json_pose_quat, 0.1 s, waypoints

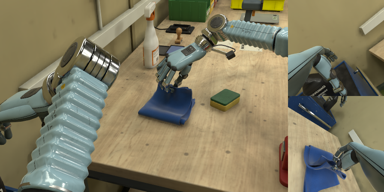R 482 -555 83, 15 -14 -98, 71 71 0, 0, tips 16 82 124, 25 99 126, 6 99 126, -11 96 122, -28 98 106. L 619 -17 228, 0 0 -100, -100 0 0, 108, tips 16 -23 126, 25 -155 127, 6 -155 127, -11 -156 122, -28 -156 103. Camera 234 366 605, 31 -81 -50, -94 -34 -4
{"right": {"position": [0.482, -0.555, 0.083], "rotation": [0.096, 0.381, 0.919, -0.038], "gripper": 0.000, "thumb": [0.016, 0.082, 0.124], "index": [0.025, 0.099, 0.126], "middle": [0.006, 0.099, 0.126], "ring": [-0.011, 0.096, 0.122], "little": [-0.028, 0.098, 0.106]}, "left": {"position": [0.619, -0.017, 0.228], "rotation": [0.000, 0.707, -0.707, 0.000], "gripper": 0.108, "thumb": [0.016, -0.023, 0.126], "index": [0.025, -0.155, 0.127], "middle": [0.006, -0.155, 0.127], "ring": [-0.011, -0.156, 0.122], "little": [-0.028, -0.156, 0.103]}}

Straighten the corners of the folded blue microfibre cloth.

{"right": {"position": [0.487, -0.540, 0.103], "rotation": [0.097, 0.380, 0.919, -0.039], "thumb": [0.018, 0.094, 0.119], "index": [0.024, 0.089, 0.124], "middle": [0.006, 0.095, 0.125], "little": [-0.028, 0.099, 0.106]}, "left": {"position": [0.619, -0.016, 0.228]}}
